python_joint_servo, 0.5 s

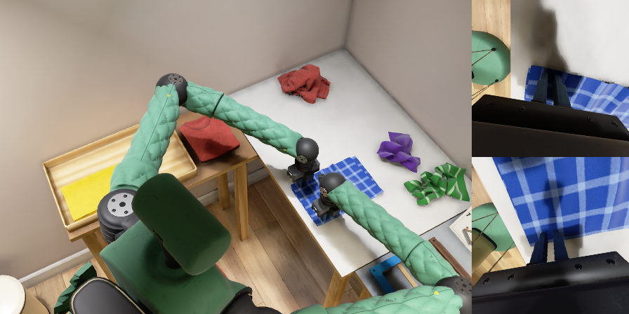R joints 77 36 -98 112 74 -80 9, 656 -54 15, -1 0 -100, 94 -34 -1, 12. L joints 82 38 -103 107 -102 75 -38, 711 99 15, 0 0 -100, 94 -34 0, 12. Torso joints 689. Base. Camera -155 -438 1620, 40 41 -82, 68 -74 -4
right.servo_j([1.340, 0.621, -1.709, 1.959, 1.286, -1.396, 0.152])
right.gripper.move(0.012)
left.servo_j([1.430, 0.655, -1.795, 1.866, -1.779, 1.306, -0.664])
left.gripper.move(0.012)
torso.move(0.689)
base.move(0.000, 0.000, 0.000)

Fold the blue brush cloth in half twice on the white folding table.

right.servo_j([1.330, 0.617, -1.712, 1.998, 1.268, -1.404, 0.196])
left.servo_j([1.426, 0.683, -1.800, 1.918, -1.797, 1.308, -0.638])
